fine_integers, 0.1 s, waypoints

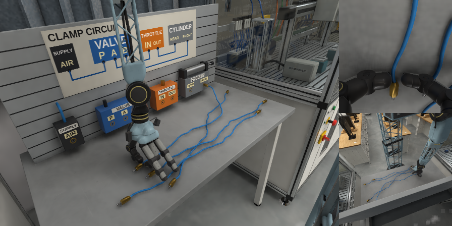R 504 48 3, -9 18 -98, -99 2 10, 13, tips 0 -18 156, 30 125 156, 0 19 160, -30 125 157. Base. Camera 60 429 555, 54 -67 -51, -80 -59 -6
50415,4761,343,-21362,22079,2958,1318,0,-1784,15561,3034,12533,15634,0,1863,15994,-3034,12520,15656,0,0,0

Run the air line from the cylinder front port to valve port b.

50567,4887,129,-21367,22078,3006,890,0,-1491,15844,3034,12545,15681,0,1461,16068,-3034,12502,15635,18,0,6
